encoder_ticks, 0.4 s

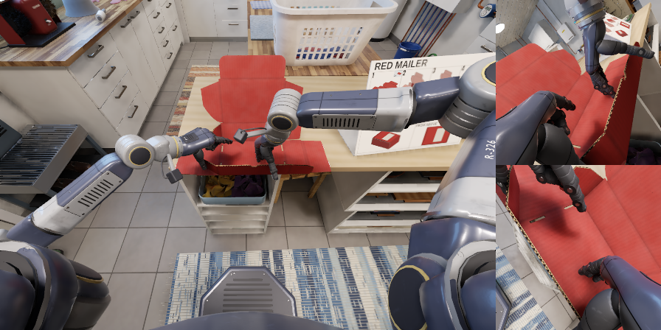R joints 25 102 -106 97 88 -64 50, 446 -61 940, -34 -17 -93, 86 34 -38, 96, tips 15 -12 123, 21 104 125, 4 110 124, -12 107 121, -28 104 102. L joints 68 59 -90 110 78 -39 -19, 481 100 961, 26 -33 -91, -56 71 -42, 73, tips 15 13 123, 15 -106 124, 6 -44 75, -10 -40 66, -22 -39 60. Torso joints 571. Base. Head 0 54. Camera 102 1 1425, 58 0 -81, 0 -100 0
2337,3214,845,3147,3055,1316,2614,96,15,-12,123,21,104,125,4,110,124,-12,107,121,-28,104,102,2822,2724,1019,3296,2934,1599,1830,73,15,13,123,15,-106,124,6,-44,75,-10,-40,66,-22,-39,60,571,0,0,2048,2048,2666

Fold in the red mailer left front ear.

2331,3202,838,3130,3068,1310,2597,96,15,-12,123,21,105,125,5,122,121,-12,107,121,-28,104,102,2694,2751,1058,3234,2941,1608,1848,72,15,12,123,15,-105,124,6,-44,75,-10,-40,66,-21,-39,60,571,0,0,2048,2047,2665
